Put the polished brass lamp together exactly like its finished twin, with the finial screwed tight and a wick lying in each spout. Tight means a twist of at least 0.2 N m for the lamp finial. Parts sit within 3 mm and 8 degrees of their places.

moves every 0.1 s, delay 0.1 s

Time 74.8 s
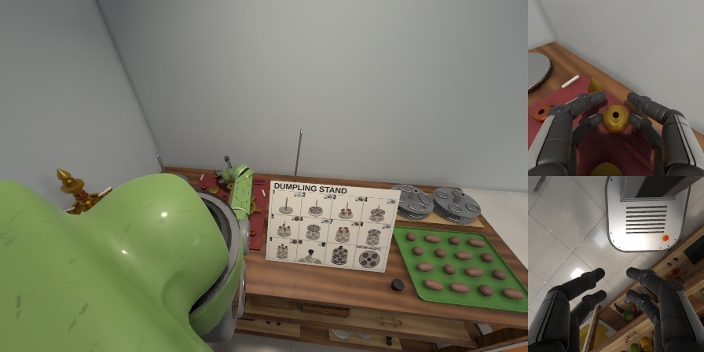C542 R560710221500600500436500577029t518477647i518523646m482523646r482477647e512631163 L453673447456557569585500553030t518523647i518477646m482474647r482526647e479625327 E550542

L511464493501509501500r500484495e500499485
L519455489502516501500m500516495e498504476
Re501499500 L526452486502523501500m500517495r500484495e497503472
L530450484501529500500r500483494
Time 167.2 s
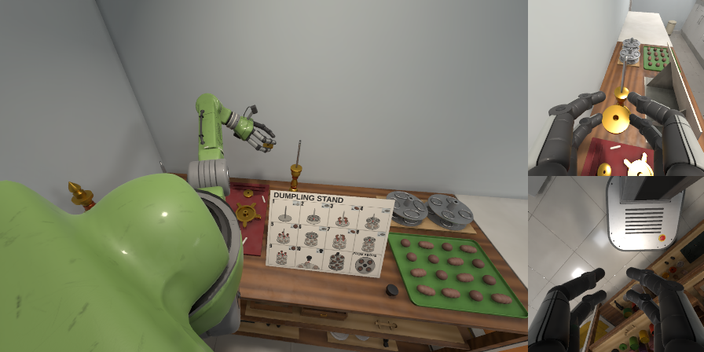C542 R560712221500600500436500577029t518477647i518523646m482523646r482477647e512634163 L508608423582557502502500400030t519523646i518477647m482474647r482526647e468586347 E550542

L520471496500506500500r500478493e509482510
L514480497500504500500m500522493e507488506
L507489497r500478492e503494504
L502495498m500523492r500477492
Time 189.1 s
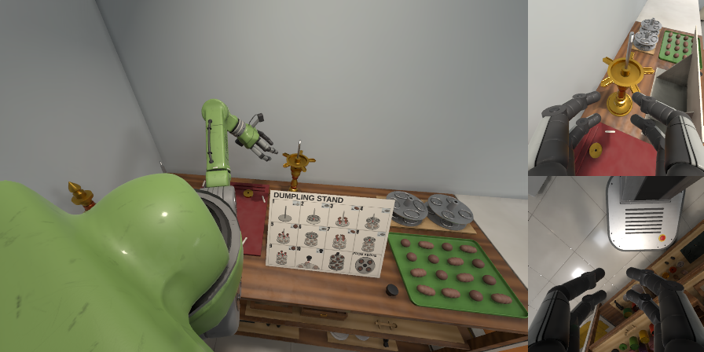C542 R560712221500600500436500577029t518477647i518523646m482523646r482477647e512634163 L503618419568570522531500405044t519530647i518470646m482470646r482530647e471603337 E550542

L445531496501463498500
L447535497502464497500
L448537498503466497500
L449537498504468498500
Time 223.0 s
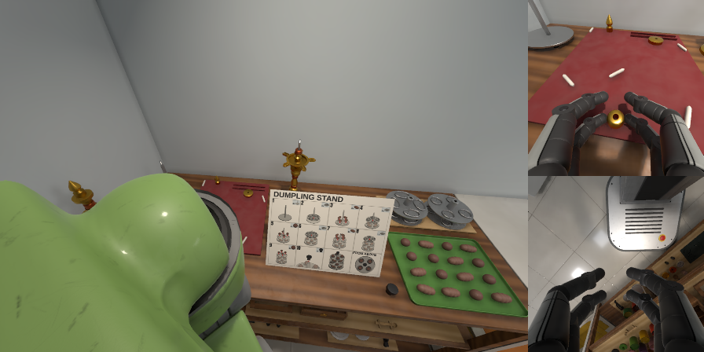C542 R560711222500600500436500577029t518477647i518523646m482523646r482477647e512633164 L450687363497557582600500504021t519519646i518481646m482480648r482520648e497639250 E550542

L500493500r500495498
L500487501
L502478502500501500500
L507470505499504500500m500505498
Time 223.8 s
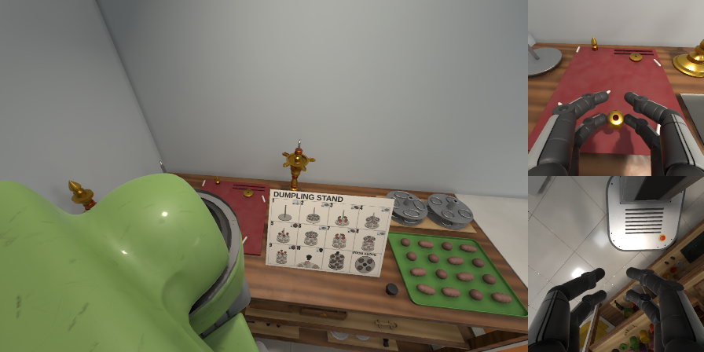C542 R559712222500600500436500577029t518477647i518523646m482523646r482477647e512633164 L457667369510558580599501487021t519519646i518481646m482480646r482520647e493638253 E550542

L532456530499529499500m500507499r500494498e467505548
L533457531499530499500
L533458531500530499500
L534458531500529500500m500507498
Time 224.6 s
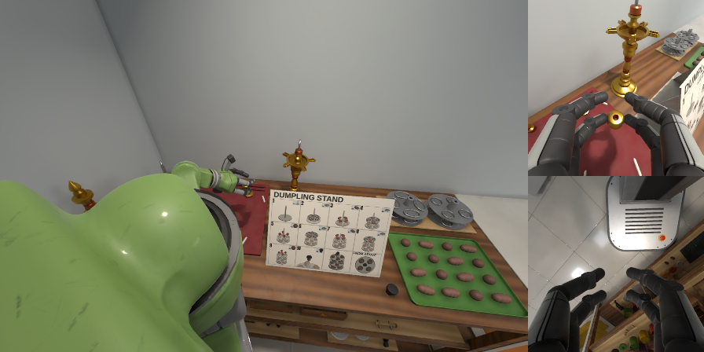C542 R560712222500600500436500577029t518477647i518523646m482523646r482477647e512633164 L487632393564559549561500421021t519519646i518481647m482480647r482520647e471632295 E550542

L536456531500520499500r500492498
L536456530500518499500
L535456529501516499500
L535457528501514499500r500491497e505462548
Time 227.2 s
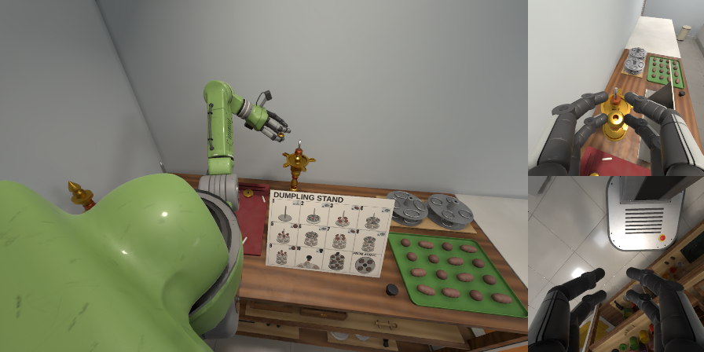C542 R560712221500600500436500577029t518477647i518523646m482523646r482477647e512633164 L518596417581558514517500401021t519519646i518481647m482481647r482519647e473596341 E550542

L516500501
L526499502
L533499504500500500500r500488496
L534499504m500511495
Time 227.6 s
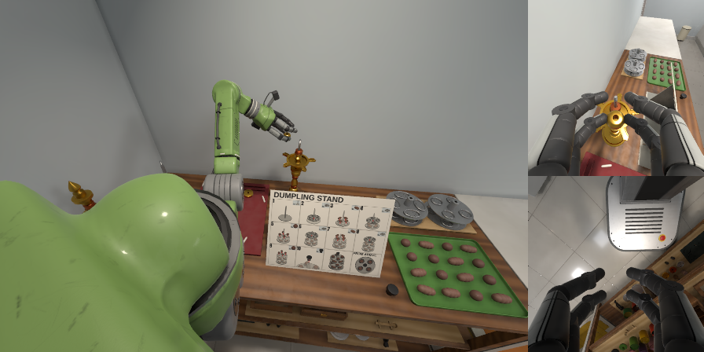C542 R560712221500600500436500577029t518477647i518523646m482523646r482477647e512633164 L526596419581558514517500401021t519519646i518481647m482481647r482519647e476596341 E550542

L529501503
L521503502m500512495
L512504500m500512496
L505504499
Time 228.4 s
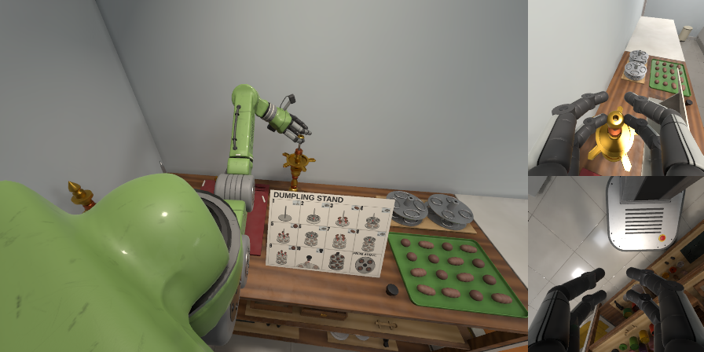C542 R560712221500600500436500577029t518477647i518523646m482523646r482477647e512633163 L538600420581558514517500401021t519519646i518481647m482481646r482519646e483597343 E550542

L500514499r500488496
L500516499m500513497
L500517498
L500514498
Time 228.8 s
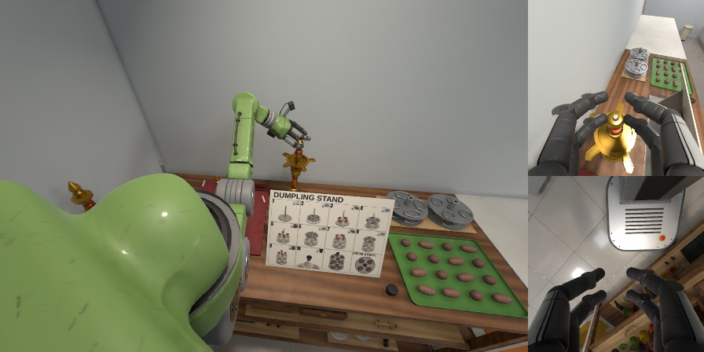C542 R560712221500600500436500577029t518477647i518523646m482523646r482477647e512633163 L538607421581558514517500401021t519519646i518481647m482480647r482519646e483601341 E550542

L500511498
L500507498
hold
Lm500514495
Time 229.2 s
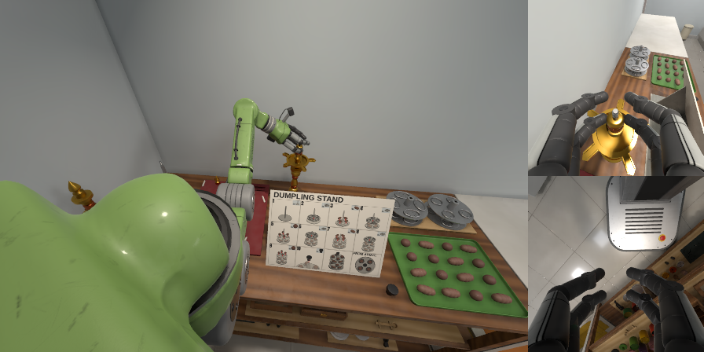C542 R560712222500600500436500577029t518477647i518523646m482523646r482477647e512633164 L538611421581557514517500401021t519519646i518481647m482480647r482519646e483604340 E550542

hold
Lt500501500i500499500m500513495r500489497
Lt500507500i500493500m500506496r500495498
Lt500512500i500487500m500499497r500503498
Lt500516500i500483500m500491498r500511499
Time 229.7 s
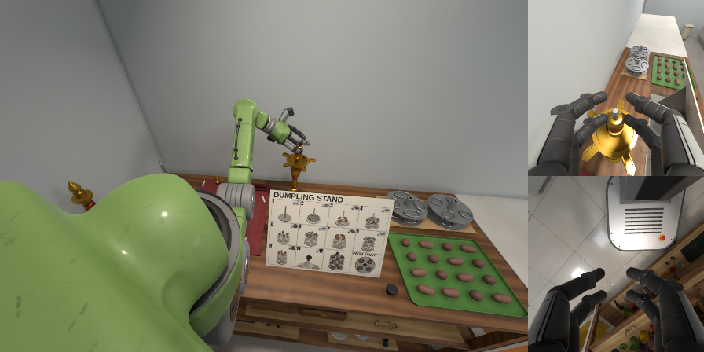C542 R560712222500600500436500577029t518477647i518523646m482523646r482477647e512633164 L538611421581557514517500401029t519523647i518478647m482480646r482519646e482604340 E550542

Lt500514500i500485500m500486499r500516500
Li500491500m500484501r500516501
Lm500488502r500511501
hold
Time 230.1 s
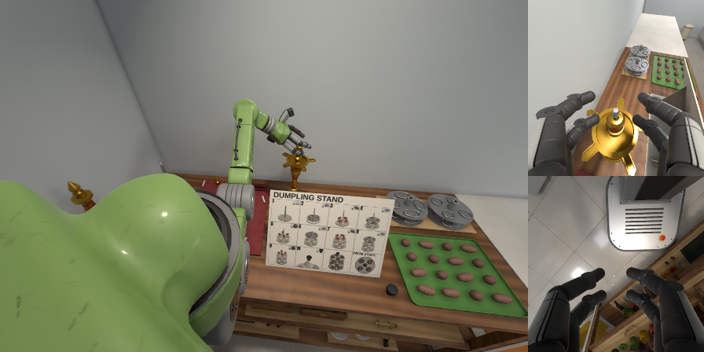C542 R559712221500600500436500577029t518477647i518523646m482523646r482477647e512633163 L538611420581558514517500401060t519538647i518462647m482466645r482535646e482604340 E550542

Lm500497501
L495495498
L488490496
L477488495
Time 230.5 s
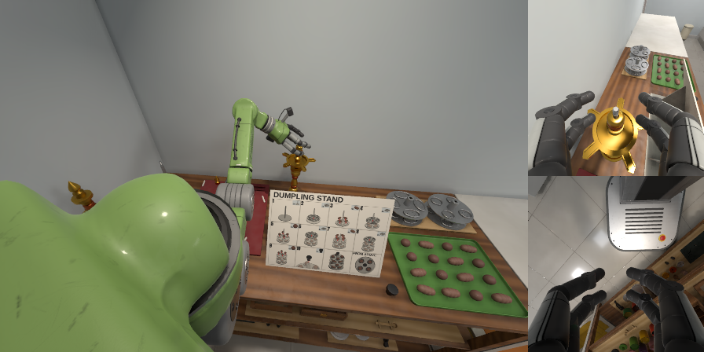C542 R559712221500600500436500577029t518477647i518523646m482523646r482477647e512633163 L536610420581558514517500401061t519539647i518462647m482462647r482538646e482603340 E550542

L465490493500501499500
L452500494500499499500e477504495
L444515496500496498500e474513490
Re500500500 L442528499500489498500e475526483
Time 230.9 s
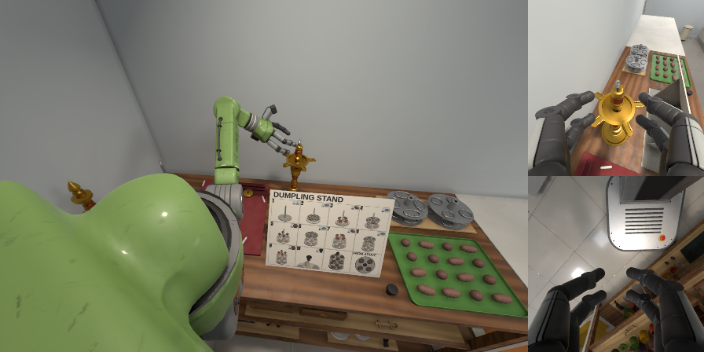C542 R559711222500600500436500577029t518477647i518523646m482523646r482477647e512632164 L520608419581557516519500402061t519539647i518462647m482461647r482538646e475603339 E550542

L446536502500482498500
L453543505501474498500
L460549507501468498500
L469554510501463498500
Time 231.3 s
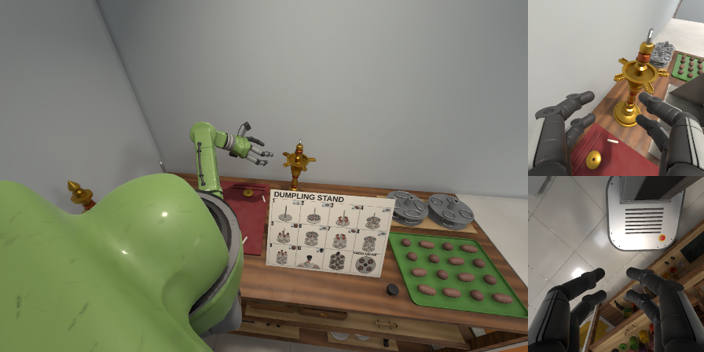C542 R560711221500600500436500577029t518477647i518523646m482523646r482477647e512632163 L498625421575554539547499412062t519539647i518461647m482461647r482539646e467616329 E550542

L476558513501460499500
L481561514501460501500
L485561514500462502500
L488556512499469502500
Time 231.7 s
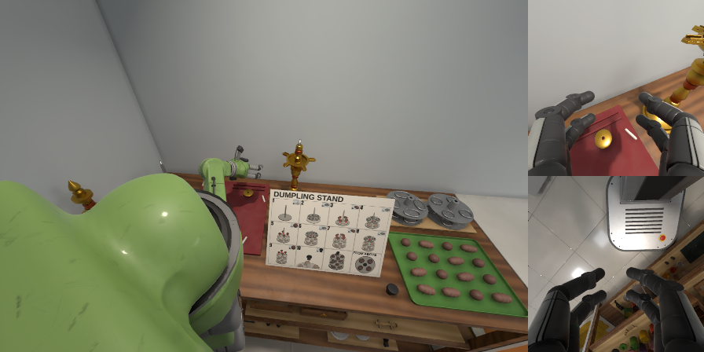C542 R560711222500600500436500577029t518477647i518523646m482523646r482477647e512632164 L487649428544553572586499449062t519539647i518461647m482461647r482539646e472633311 E550542

L490549510498477502500
L493537507498485502500
L495526504498492502500
L497514502499496501500
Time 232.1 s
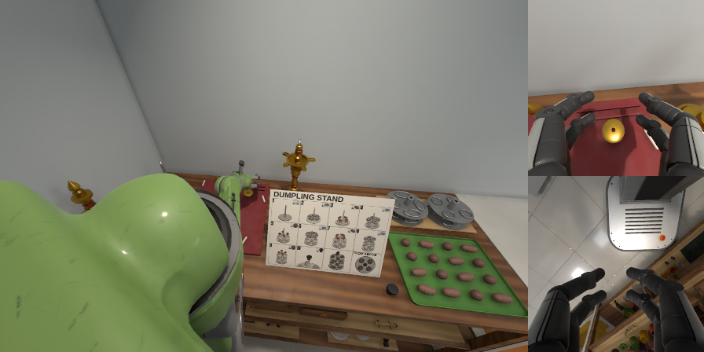C542 R560711222500600500436500577029t518477647i518523646m482523646r482477647e512632164 L482668432520557580597500476062t519539647i518461647m482461647r482539646e476638306 E550542

L500505500
hold
hold
hold
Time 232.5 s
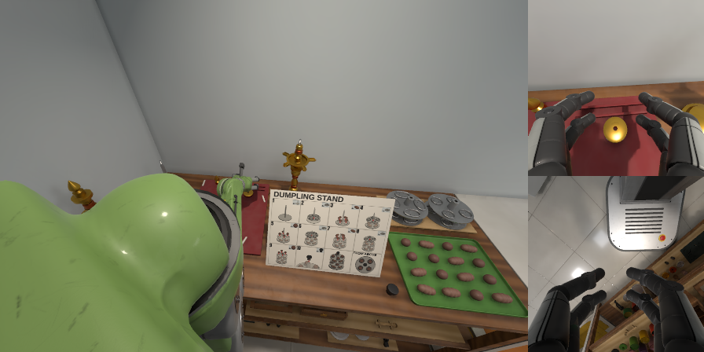C542 R560711222500600500436500577029t518477647i518523646m482523646r482477647e512632164 L481671433518557580598500478062t519539647i518461647m482461647r482539646e476638306 E550542

hold
hold
L500500500
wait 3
L501506499
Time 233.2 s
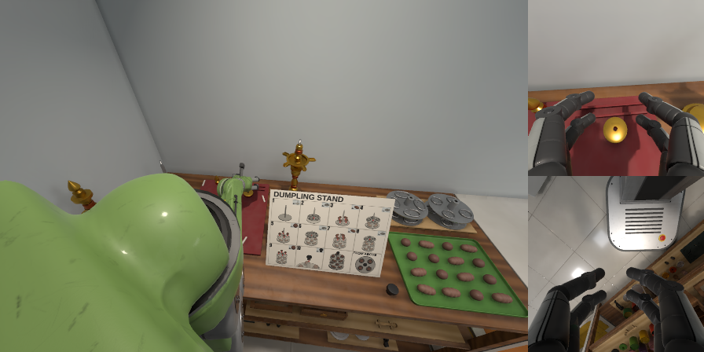C542 R560711222500600500436500577029t518477647i518523646m482523646r482477647e512632164 L481671433518557580598500478062t519539647i518461647m482461647r482539646e476638306 E550542

L501514499
L500521499
L500524500
L500524499
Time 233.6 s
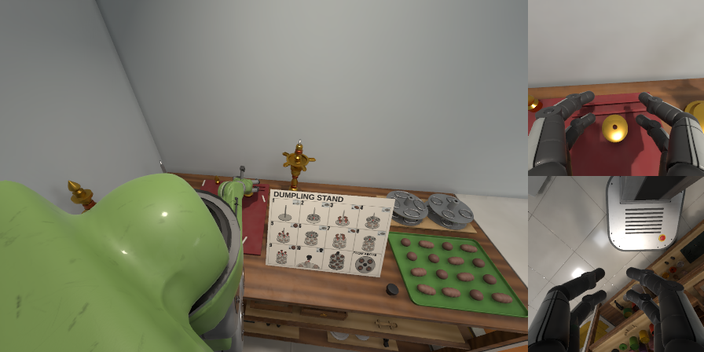C542 R560711222500600500436500577029t518477647i518523646m482523646r482477647e512632164 L482676433518557580598500478062t519539647i518461647m482461647r482539646e476639306 E550542

L500519499
L500514499
L500511498
L500505499
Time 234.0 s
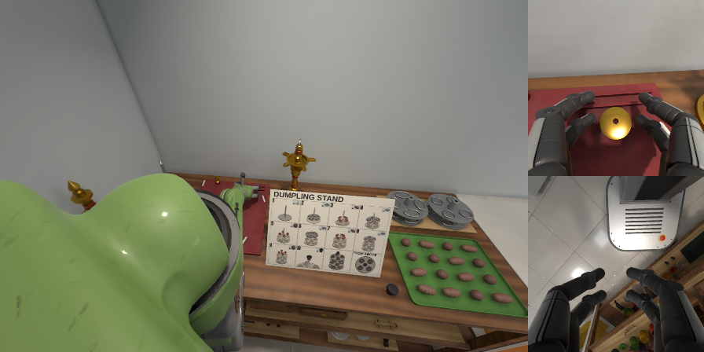C542 R560711222500600500436500577029t518477647i518523646m482523646r482477647e512632164 L482686433518558580598500478062t519539647i518461647m482461647r482539646e476640307 E550542

hold
hold
Lt500494500i500506500m500506500r500494500
Lt500489500i500511500m500511500r500489500
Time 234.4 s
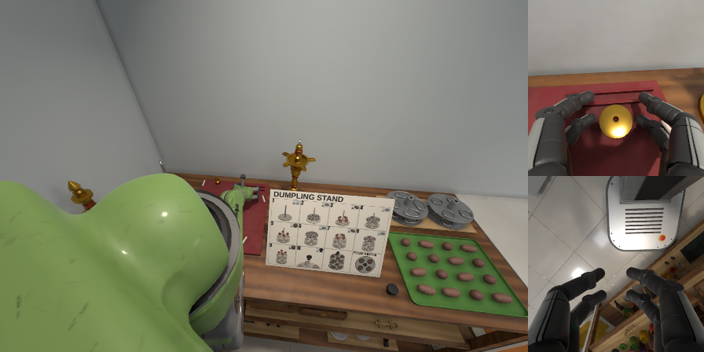C542 R560711222500600500436500577029t518477647i518523646m482523646r482477647e512632164 L481687433518557580598500478061t519539647i518461647m482461647r482539646e476640307 E550542

Lt500496499i500506499m500506499r500494499
L501500499t500486497i500521495m500522495r500479495
Lt500476492i500534487m500535487r500465487
Lt500470488i500541481m500544480r500456480
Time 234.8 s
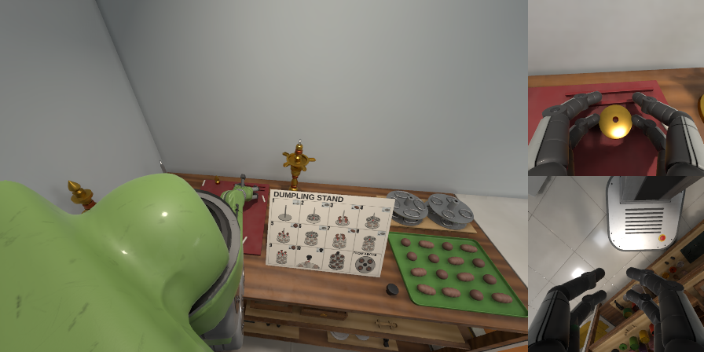C542 R560711222500600500436500577029t518477647i518523646m482523646r482477647e512632164 L482687433518557580598500478032t519526645i518478644m482470646r482530646e476640307 E550542

Lt500483493i500523489m500540483r500461484
Lt500517507i500475510m500503501r500497501
Li500474511m500504501r500497502
hold
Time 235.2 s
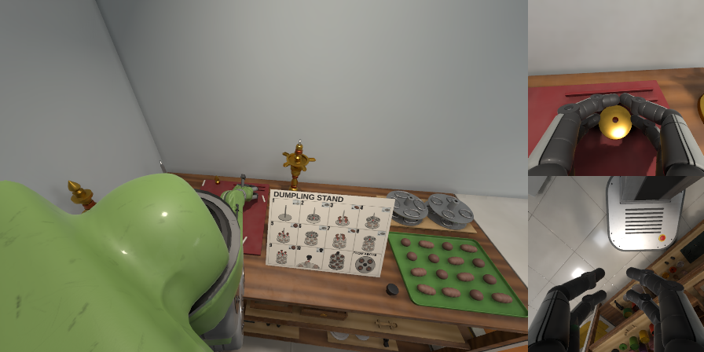C542 R560711222500600500436500577029t518477647i518523646m482523646r482477647e512632164 L482687433518557580598500478011t519517643i518490641m482469646r482530646e476640307 E550542

Lm500507500r500495500
Lr500494500
Lm500508499
Lm500509499r500493499
Lm500510498r500492498
Lm500511498r500491498
hold
Lm500512498r500490498
hold
Lm500513497r500489497
Lm500514497r500488497
hold
L500499499m500515496r500487497
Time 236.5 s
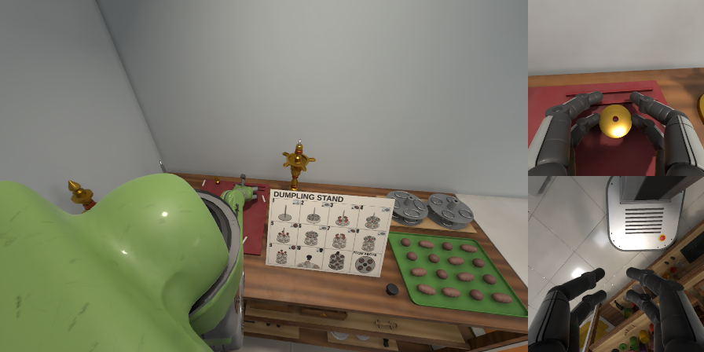C542 R560711222500600500436500577029t518477647i518523646m482523646r482477647e512632164 L482687433518557580598500478037t519527646i518473647m482470647r482530647e476640307 E550542

L500498499r500486497
L500493500m500516496
L500486500m500516496r500485496
L502475499501502500500m500517496
L504466498500505500500r500484496
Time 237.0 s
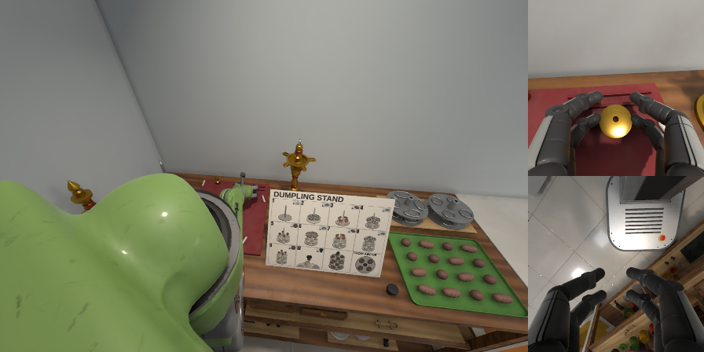C542 R560711221500600500436500577029t518477647i518523646m482523646r482477647e512632163 L482683433518557580598500478037t519527646i518473647m482470647r482530647e476640306 E550542

L506456496500510500500m500518495r500483496
L509447495500517500500
L512442493500524500500m500519495r500482495
L513438493500528500500r500481495
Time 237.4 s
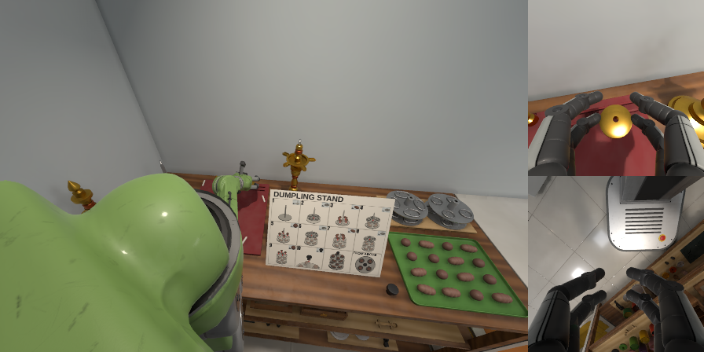C542 R560711222500600500436500577029t518477647i518523646m482523646r482477647e512632164 L485665431532557575592500461037t519527646i518473647m482470647r482531647e475637307 E550542

L513439492500531500500m500520495
L514439492500533500500r500480494
L516439492500533499500m500520494e485464542
L519440492499533499500m500521494r500479494e487459544
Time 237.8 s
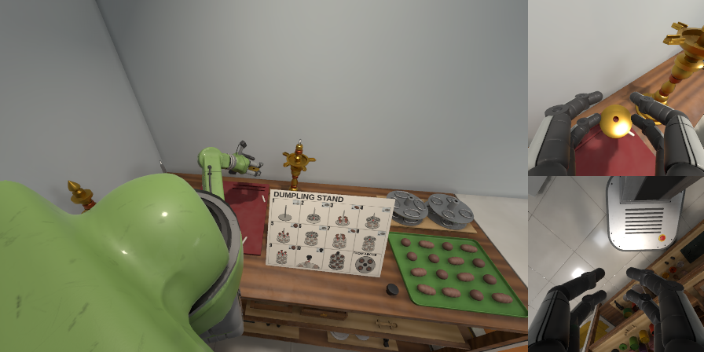C542 R560711222500600500436500577029t518477647i518523646m482523646r482477647e512632164 L492640428561557555567501425037t519527646i518473647m482470647r482530647e470627318 E550542

L523442491499532500500r500478494e492456544
Re500500500 L527442491500529500500m500522494e498451539
L531445491500526500500m500522493r500477493e504452534
Re501500500 L534447491500522500500e508453529
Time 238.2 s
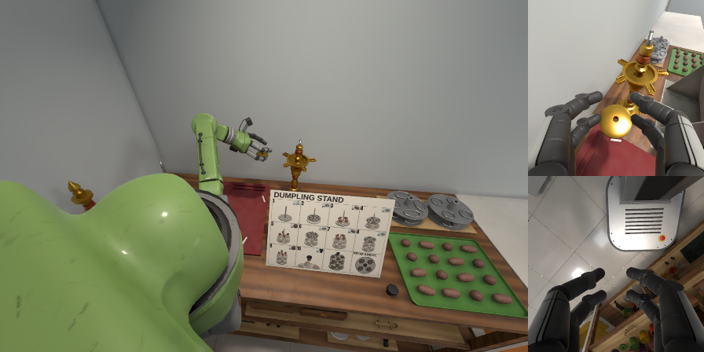C542 R560712221500600500436500577029t518477647i518523646m482523646r482477647e512633163 L503618423578557525530500405037t519527646i518473647m482470647r482530647e467611335 E550542

L533453492500517500500m500523493r500476493
L531461494500513500500
L525471495500509500500m500524493r500475492
L518479496500505500500
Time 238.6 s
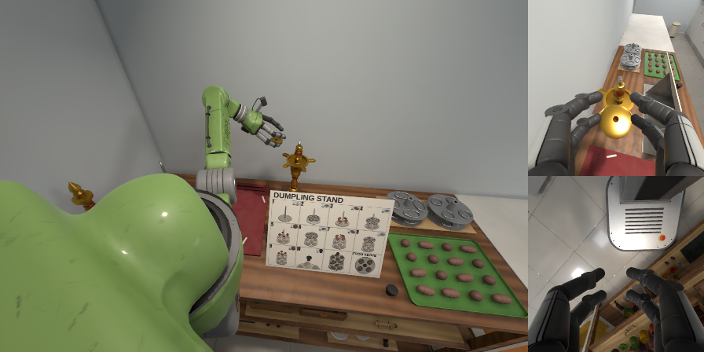C542 R560712221500600500436500577029t518477647i518523646m482523646r482477647e512633164 L516601420582558506507500400037t519527646i518473647m482471647r482530647e471594345 E550542

L511487497m500524492r500474492
L505494498m500525492
Lr500473491
hold
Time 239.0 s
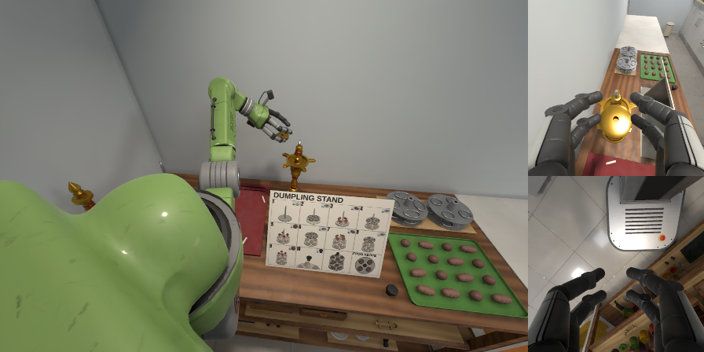C542 R560712221500600500436500577029t518477647i518523646m482523646r482477647e512633163 L520597420582558504504500400037t519527646i518473647m482471647r482530647e474590346 E550542

Lm500526492r500472491
hold
Lm500527491r500471490
hold
Lr500470490
L504498498m500528491
L512497498r500469489
L521496499500501500500m500529490
L528497499
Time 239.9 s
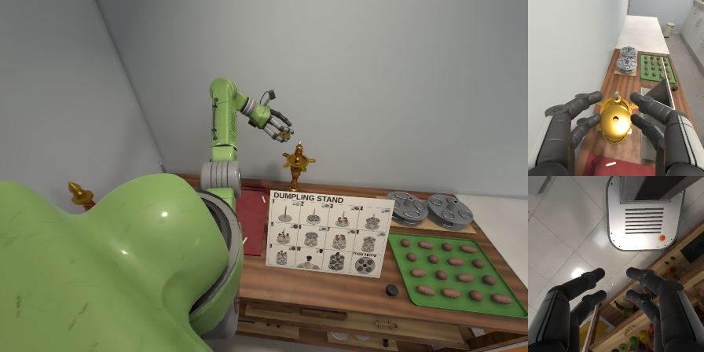C542 R560712221500600500436500577029t518477647i518523646m482523646r482477647e512633163 L522597420582558504504500400037t519527646i518473647m482471647r482530647e475590346 E550542

L531499499r500468488
L528501499m500530490
L520502499
L512503498m500531489r500467488
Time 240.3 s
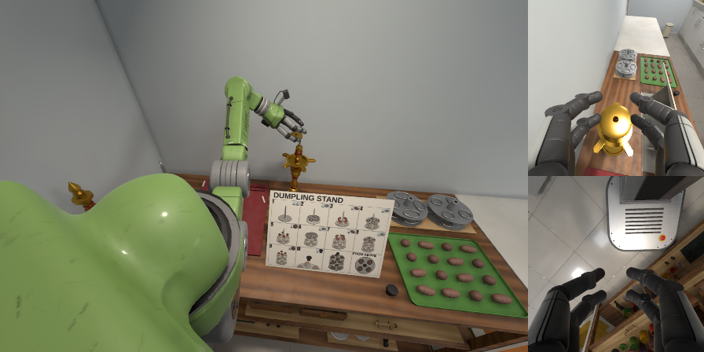C542 R559712221500600500436500577029t518477647i518523646m482523646r482477647e512633163 L534597420582558503503500400037t519527646i518473647m482471647r482530647e480590347 E550542

L506504498
L502505498r500466487
L500506498m500532489
L500507498m500532488
